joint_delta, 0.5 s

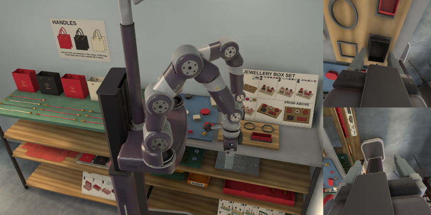R joints -15 5 20 125 0 30 15, 330 -118 251, 0 0 -100, 0 -100 0, 94. L joints 19 42 26 103 -1 9 -27, 388 300 64, 0 0 -100, -15 -99 0, 63. Torso joints 782. Base. Camera 245 -1033 1122, -15 81 -57, 99 15 -6

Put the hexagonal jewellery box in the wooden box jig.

L631437534592472440355500 B500500500
